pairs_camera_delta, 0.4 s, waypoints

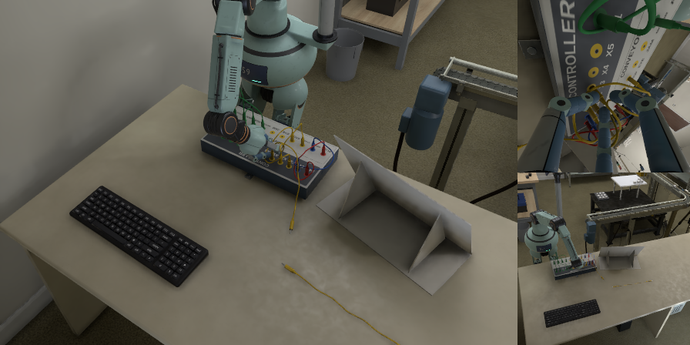R 38 -71 1541, 57 26 78, 62 -75 -21, 20, tips 0 -16 147, 16 9 148, -16 11 148. Base. Camera 1147, 0 -70 -71

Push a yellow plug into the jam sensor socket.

position x=-17 y=-14 z=-32 rotation rx=-0.1 ry=-0.4 rz=-0.3 grip=-3 thumb thumb_x=+0 thumb_y=+1 thumb_z=+0 index index_x=-1 index_y=-1 index_z=-1 middle middle_x=+2 middle_y=-2 middle_z=-1
